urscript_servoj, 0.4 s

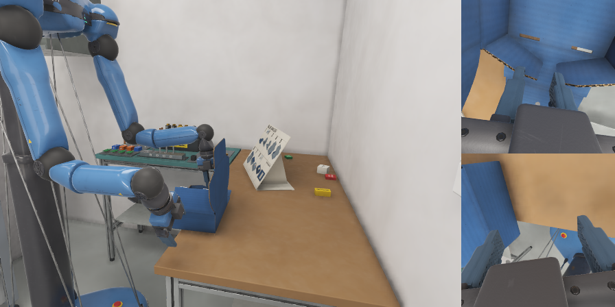R joints 18 8 89 35 -98 -7, 493 -217 85, 13 56 -82, -6 -82 -57, 92. L joints -6 12 88 0 -91 -88, 546 166 78, 17 -2 -99, -98 7 -17, 33. Torso joints 809. Base. Camera 706 -943 507, -8 96 -25, 100 9 3
servoj([0.3165, 0.1329, 1.5512, 0.6185, -1.7135, -0.1284]) # right
rq_move(5) # right
servoj([-0.1047, 0.2121, 1.5432, -0.0012, -1.5871, -1.5424]) # left
rq_move(166) # left
set_torso([0.809])
set_base([0.000, 0.000, 0.0000])

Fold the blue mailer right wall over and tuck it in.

servoj([0.1862, 0.1008, 1.6045, 0.6169, -1.6563, -0.0096]) # right
servoj([-0.1060, 0.2137, 1.5231, 0.0003, -1.5850, -1.5403]) # left
rq_move(162) # left
set_base([0.000, 0.000, -0.0002])
